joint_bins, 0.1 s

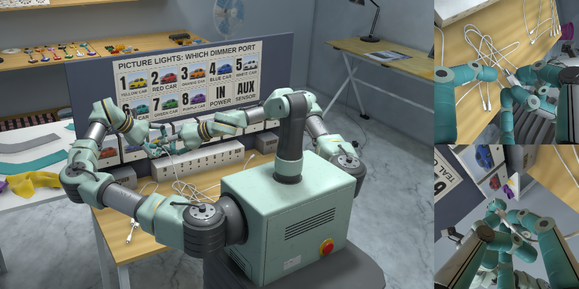R joints 99 26 -94 115 -154 56 119, 574 71 235, 64 62 -45, -77 52 -38, 20, tips 0 28 102, 8 4 147, -15 6 150. L joints 91 34 -73 75 -87 91 -76, 589 81 224, 0 -71 -70, 1 -70 71, 27, tips 0 22 132, 19 -11 132, -19 -11 132. Torso joints 279. Base. Camera -627 583 924, 76 -45 -47, -51 -86 0

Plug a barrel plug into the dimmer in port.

128 128 128 128 128 128 128 8 128 128 128 128 128 128 128 128 128 130 126 127 120 128 132 122 49 128 128 128 128 128 128 128 128 128 128 128 128 128
